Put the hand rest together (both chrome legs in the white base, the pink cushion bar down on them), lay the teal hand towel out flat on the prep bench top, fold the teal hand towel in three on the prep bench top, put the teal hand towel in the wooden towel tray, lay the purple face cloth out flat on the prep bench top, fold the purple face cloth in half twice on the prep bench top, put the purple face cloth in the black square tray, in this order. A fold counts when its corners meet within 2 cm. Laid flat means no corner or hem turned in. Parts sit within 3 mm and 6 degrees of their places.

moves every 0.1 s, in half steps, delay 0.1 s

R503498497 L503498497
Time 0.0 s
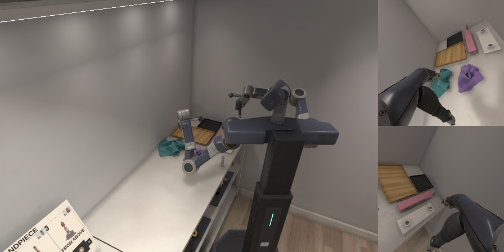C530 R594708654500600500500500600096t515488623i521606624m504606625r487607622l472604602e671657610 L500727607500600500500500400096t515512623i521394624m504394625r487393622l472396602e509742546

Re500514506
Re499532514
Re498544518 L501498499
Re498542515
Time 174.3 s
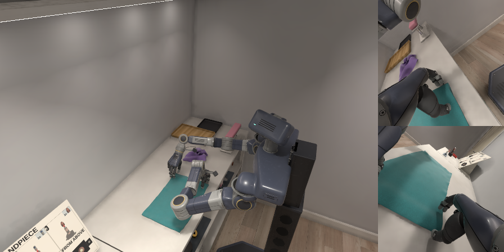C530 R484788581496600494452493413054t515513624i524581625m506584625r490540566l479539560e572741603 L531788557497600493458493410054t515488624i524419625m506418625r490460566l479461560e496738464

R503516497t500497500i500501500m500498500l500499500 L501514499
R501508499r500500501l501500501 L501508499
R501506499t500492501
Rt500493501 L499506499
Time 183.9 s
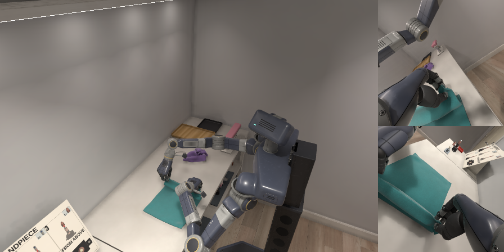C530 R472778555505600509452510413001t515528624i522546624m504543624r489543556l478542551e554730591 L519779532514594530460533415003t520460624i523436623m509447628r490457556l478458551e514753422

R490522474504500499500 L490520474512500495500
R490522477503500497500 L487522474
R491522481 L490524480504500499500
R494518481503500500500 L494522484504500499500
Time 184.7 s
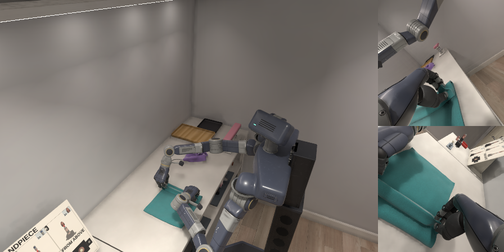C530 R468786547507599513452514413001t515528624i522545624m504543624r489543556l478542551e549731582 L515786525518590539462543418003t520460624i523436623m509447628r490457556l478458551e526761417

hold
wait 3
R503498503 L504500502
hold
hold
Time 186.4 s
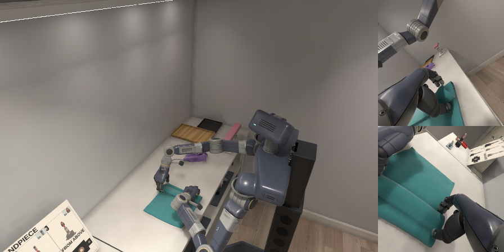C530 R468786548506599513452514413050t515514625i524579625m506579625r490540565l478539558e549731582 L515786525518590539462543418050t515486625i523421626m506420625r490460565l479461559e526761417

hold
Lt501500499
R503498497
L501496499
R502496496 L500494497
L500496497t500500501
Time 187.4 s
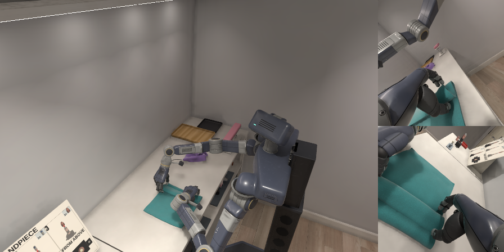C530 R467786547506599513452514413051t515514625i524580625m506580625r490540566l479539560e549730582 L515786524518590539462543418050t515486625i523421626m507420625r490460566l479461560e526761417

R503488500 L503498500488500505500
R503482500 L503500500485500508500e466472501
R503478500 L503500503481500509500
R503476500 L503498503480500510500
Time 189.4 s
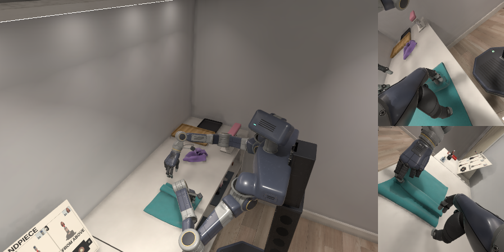C530 R482768560500600500449500414051t515514625i524580625m506580625r490540566l479539560e566733602 L505785508496600492458490410070t515496625i523411626m507411625r490460566l479461560e508738415

R536496522500502500500e530504521 L483490469e509488481
R537498520 L483486472501500499500
R536500516500502500500 L486484475
R532502512 L490484480503500497500
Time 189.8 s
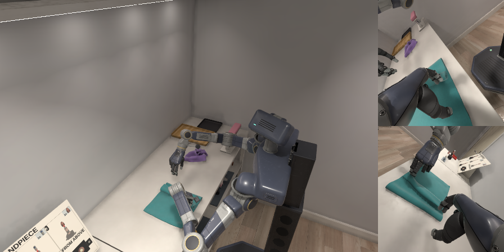C530 R490768565499600501448500414051t515514625i524580625m506580625r490540566l479539560e573735607 L501783502496600492458491410070t515496625i523411626m507411625r490460566l479461560e511736410

R524500508 L492488485
R514500504499502499500 L496492493
R507500502 L499494496
R503500500500500500500
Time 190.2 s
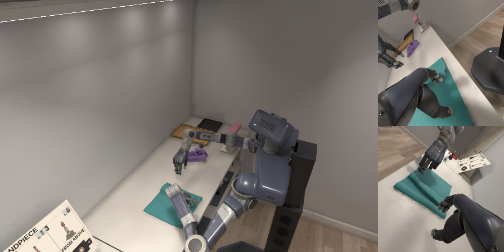C530 R495768567500600500447500415051t515514625i524580625m506580625r490540566l479539560e578736609 L499780499497600494458493410070t515496625i523411626m507411625r490460566l479461560e512736408

hold
hold
R509498498t500505500i500496501m500496500 L498498504t500497500i500502500m500504500
R516498497499500501500t500511500i500489501m500489500 L494496511t500489500i500510500m500512500
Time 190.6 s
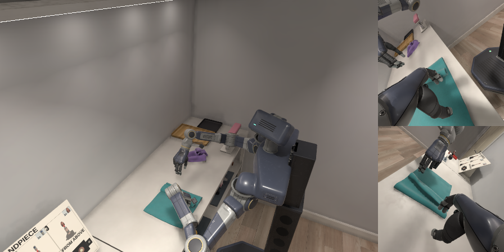C530 R495768567500600500447500415051t515514625i524580625m506580625r490540566l479539560e578737609 L499780498497600493458493410070t515496625i523411626m507411625r490460566l479461560e512736408

R529502490497500503500t500506499i499498500m500497499r500500499l500500499 L488490522499502501500m500512500
R543504482494498503500t500502500i500497500m500498500r501500500l500499500e535520509 L481484533497502503500t500490500i500510500m500512500
R553506479493498504500t500503500i500496500m500496500 L474480540496502504500t500491500i500512500m500511500
R559510476493498504500t500503500m500496500 L471478545496504504500t499491500i500511500m500505500e455470552
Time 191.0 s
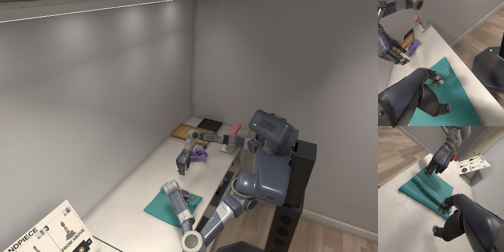C530 R501769564498600498448497415038t515521624i524574626m506574625r490540566l479539559e583740610 L496778503497600492457491410048t516485625i523421626m507423625r490460566l479461560e508734413

R560512470491498505500t500504500m500496500 L471480548494504503500t499492500m500505500
R555512469491500505500t500507499i499495499m500497499r499500499l500501499 L473484551494502503500t500496500
R540512469493498504500t500501500i500499499m500499500r499500500l500501500e534526493 L482492557496502504500t500498499i500502499
R524512467493498504500 L490498563496502504500t500499500i500500499
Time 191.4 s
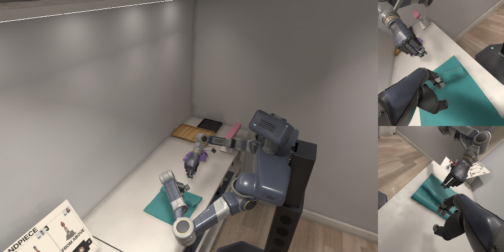C530 R513771558494599492449490415028t515526624i524568626m506569625r490540566l479539559e595749610 L489774513494599488455487412030t515476625i523431626m507431625r490460566l479461560e499728425

R515512465493498504500i500502500 L494504568496502504500t500499500
R510514464494498503500 L497510568496502504500
R508514464494498503500 L497510565496502504500e484488571
R508516461493498504500 L497508565496502504500
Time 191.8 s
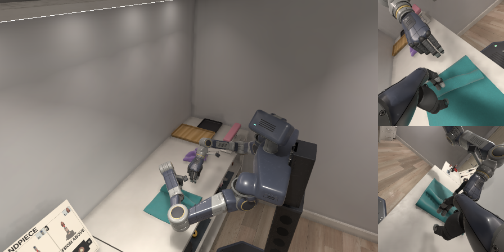C530 R516774550491599487450484415028t515525624i523568625m506568625r490540566l479539560e598753608 L487775528492598484454482413028t515475625i523432625m507432625r490460566l479461560e493726441

R508514464493498504500 L495508566497502503500
R506514465493498504500 L495510563497502503500
R502520460493498504500 L499518555497502503500
R498528459 L502526547497500503500e504500555
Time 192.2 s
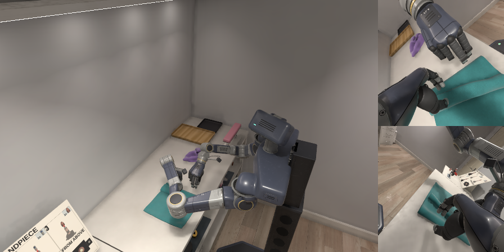C530 R517778542489598481452478415028t515525624i523568625m506568625r490540566l479539560e599758604 L485777543490598480453478415028t515475625i523431625m507432625r490460566l479461560e492724457

R493534466499498501500 L504536531
R491534475e495510488 L506538516
R497528484 L504532504
R502520493 L501520499
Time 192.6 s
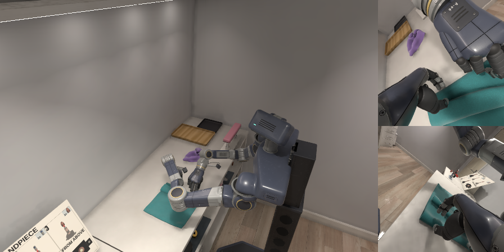C530 R516785535488597479454476415028t515525624i523568625m506568625r490540566l479539560e598762600 L486785550489597479453476415028t515475625i523431625m507432625r490460566l479461560e493726465

L501510499
hold
hold
hold
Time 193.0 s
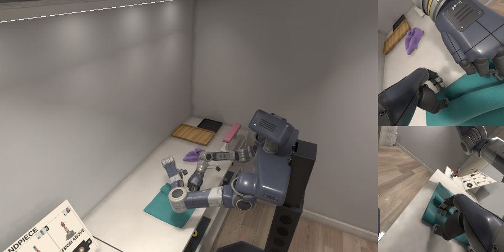C530 R516787534488597479453476415028t515525624i523568625m506568625r490540566l479539560e599763599 L486788551489597479453476415028t515475625i523431625m507432625r490460566l479461560e493728466

hold
R501500499
L502498496
hold
L500498497
hold
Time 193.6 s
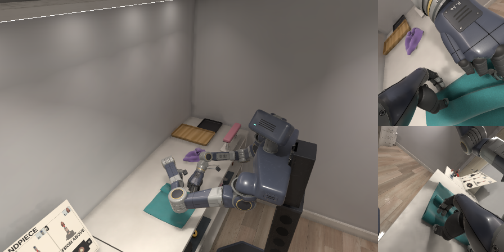C530 R516787534488597479454476415028t515525624i523568625m506568625r490540566l479539560e599763599 L486788550489597479453476415028t515475625i523431625m507432625r490460566l479461560e493728465

hold
R500504497 L504502504
R500510497 L505506509
R501510499 L505508506
R501510499 L503510500
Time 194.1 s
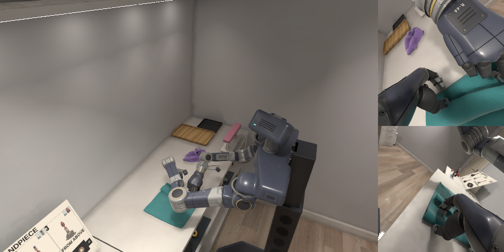C530 R516789534488597479454476415028t515525624i523568625m506568625r490540566l479539560e599763599 L486789551489597479453476415028t515475625i523431625m507432625r490460566l479461560e493728466

R501508499 L501508499
R501504499 L501506499
hold
Li501500501
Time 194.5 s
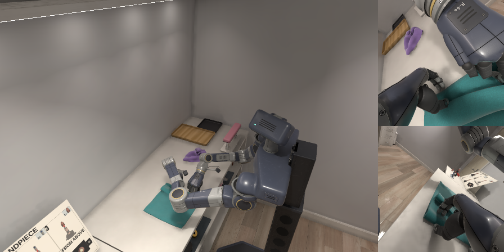C530 R516790534488597479453476415027t515526624i523568625m506568625r490540566l479539560e600764598 L486790552489597479453476415028t515475625i523432625m507432625r490460566l479461560e494729467

hold
R501504499 Lt500499499i501499501m499499500
Rt500503500i500497500m500496500 L502504496t500494500i500502501m500504500
Rt500504500i500496500 Li500504500m500505500
Rm500495500 Li500505500m500505500
Rt500503500i500496500m500495500 Lt500494500i500506500m500505500
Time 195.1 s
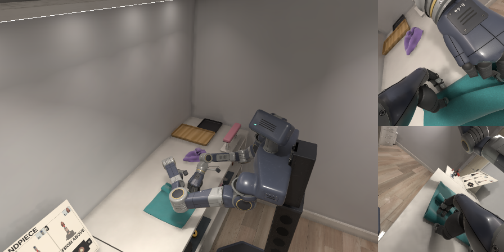C530 R516790534488597479453476415021t515529624i523565625m506565625r490540566l479539560e600764598 L486790552489597479453477415021t515472625i524436625m506436625r490460566l479461560e494729467

Rt500503500i500496500m500495500 Lt500493499m500505500
Ri500496500m500495500 Lt500492499i500505500m500505500
Rt500503500i500495500m500495500 Lt500492499i500506500m500506500
Rt500503500i500495500m500495500 Lt501497499i500506499m500506499
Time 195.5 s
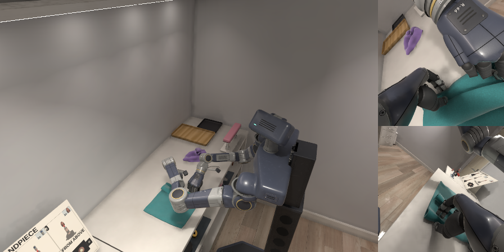C530 R516790534488597479454476415015t515531624i523561625m506560626r490540566l479539560e600764598 L486790551489597479453476415014t514469625i524441626m506440626r490460566l479461560e494729467

Ri500495500m500494500 L500502500i500507499m500507499
Rt500504500i500494500m500494499 Li500507499m500507499
R500502497t500505500i500494500m500493499 L500500497i499506499m500507499
R500500497t500506500i500493499m500493499 L500500497i499507499m499507499
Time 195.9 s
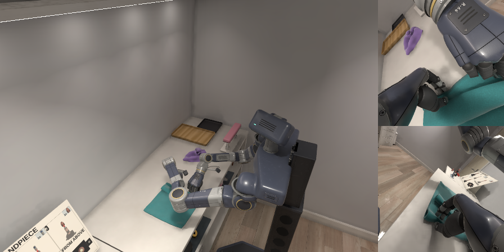C530 R516790534488597479453476415010t515531625i524557626m507556626r490540566l479539560e600764598 L487790552489597479453476415010t515471625i525446626m507445627r490460566l479461560e494729467

Rt500503499i500492498m500493499
R500502500i499492498m500493499 Lt501491498i499504498m499504497
Rt500503499m499498499 L500500497t501486497i498506498m500506497r500500497l500500497
Rt501510498i498498499m499497498 Lt501484496i498506498m500506496
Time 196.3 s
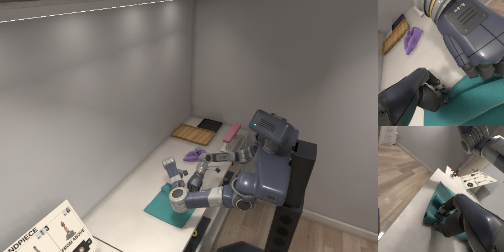C530 R516790534488597479453476415006t515530625i525551626m507551627r490540566l479539560e600764598 L487790552489597479453476415006t514471625i524450625m506449626r490460566l479461559e494729467

R503502500t501515497i498497498m499495497r500500497l500500498 L499500499t502484496r500500497l501500497
Rt501517496i498495498m499493497l501500497 Lm499506497r500500497l501499498
Rr500500497 Ll501499498
Rr500500497l501501497 Lt503486496r500500497l500500498
